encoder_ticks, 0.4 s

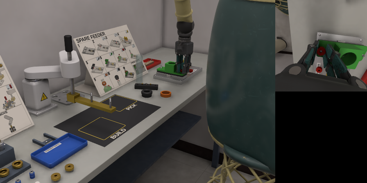R joints 134 2 -35 125 61 -27 16, 520 -493 920, 0 0 -100, 98 -19 0, 25. Torso joints 685. Base. Camera -132 960 1449, 50 -78 -38, -84 -54 0
3570,2071,1645,3465,2737,1735,2231,25,685,0,0,2048

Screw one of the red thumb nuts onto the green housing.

3500,1986,1575,3463,2864,1626,2733,15,685,0,0,2048
